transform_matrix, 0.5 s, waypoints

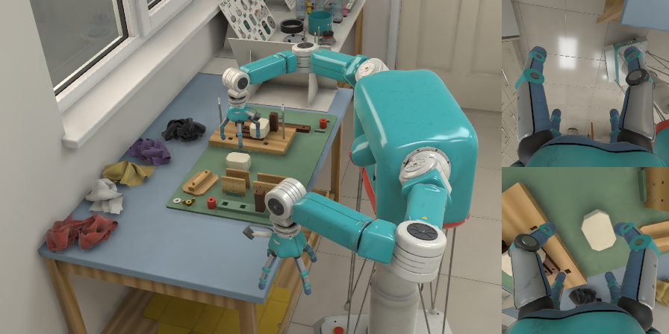R 476 -380 118, 0 0 -100, 100 -3 0, 104, tips 0 -59 123, 58 0 123, 0 58 123, -59 0 123. L 384 397 219, 0 0 -100, 51 -86 0, 126, tips 0 73 123, 73 0 123, 0 -73 123, -73 0 123. Base. Camera 460 1419 1224, -1 -82 -57, -100 5 -6
right matrix: 0.026 1.000 -0.003 0.476 1.000 -0.026 -0.001 -0.380 -0.001 -0.003 -1.000 0.118; gripper: 0.104; thumb: 0.000 -0.059 0.123; index: 0.058 0.000 0.123; middle: 0.000 0.058 0.123; ring: -0.059 0.000 0.123
left matrix: 0.863 0.506 -0.001 0.384 0.506 -0.863 -0.003 0.397 -0.002 0.002 -1.000 0.219; gripper: 0.126; thumb: 0.000 0.073 0.123; index: 0.073 0.000 0.123; middle: 0.000 -0.073 0.123; ring: -0.073 0.000 0.123
base: 0.000 0.000 0.000

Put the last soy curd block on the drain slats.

right matrix: 0.318 0.948 -0.004 0.489 0.948 -0.318 -0.007 -0.354 -0.008 -0.002 -1.000 0.106
left matrix: 0.863 0.505 -0.001 0.384 0.505 -0.863 -0.003 0.397 -0.003 0.002 -1.000 0.219
